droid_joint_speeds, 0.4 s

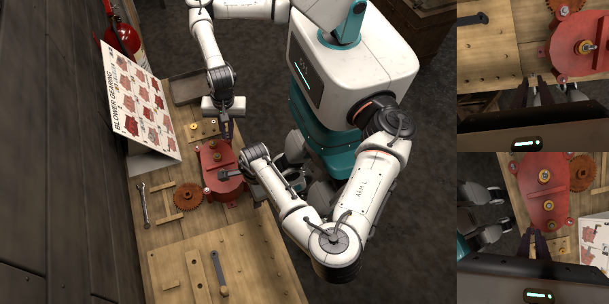R joints 90 26 -93 117 -92 87 -160, 355 -61 931, 0 0 -100, 94 -34 0, 12. L joints 98 46 -113 129 84 -73 86, 334 169 883, 0 0 -100, 6 -100 0, 25. Torso joints 383. Base. Camera 459 559 1824, -8 -52 -85, -96 27 -7

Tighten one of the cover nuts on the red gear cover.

[0.00, 0.00, 0.00, 0.00, 0.00, 0.00, 0.00, 1.00, -0.11, -0.02, -0.02, -0.03, -0.12, 0.03, 0.49, 0.81, -0.001, 0.000, 0.000, 0.000]
